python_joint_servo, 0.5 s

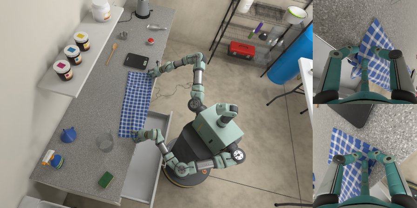R joints 57 136 -104 106 72 -10 -135, 91 -768 930, 46 -49 -74, -51 54 -67, 16, tips 0 -16 147, 14 8 147, -14 8 146. L joints 79 -15 -84 78 70 -75 -116, 503 -311 941, 41 -53 -74, 45 -59 67, 34, tips 0 25 147, 21 -13 147, -21 -13 147. Torso joints 334. Camera 765 154 2348, -34 -38 -86, -84 53 10
right.servo_j([0.991, 2.374, -1.815, 1.854, 1.258, -0.175, -2.359])
right.gripper.move(0.016)
right.move_thumb(0.000, -0.016, 0.147)
right.move_index(0.014, 0.008, 0.147)
right.move_middle(-0.014, 0.008, 0.146)
left.servo_j([1.370, -0.255, -1.459, 1.355, 1.229, -1.311, -2.020])
left.gripper.move(0.034)
left.move_thumb(0.000, 0.025, 0.147)
left.move_index(0.021, -0.013, 0.147)
left.move_middle(-0.021, -0.013, 0.147)
torso.move(0.334)

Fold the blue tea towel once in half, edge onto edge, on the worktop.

right.servo_j([0.994, 2.373, -1.816, 1.854, 1.257, -0.177, -2.358])
right.gripper.move(0.017)
right.move_index(0.014, 0.010, 0.147)
right.move_middle(-0.014, 0.009, 0.147)
left.servo_j([1.355, -0.246, -1.468, 1.357, 1.213, -1.297, -2.026])
left.move_middle(-0.022, -0.014, 0.147)
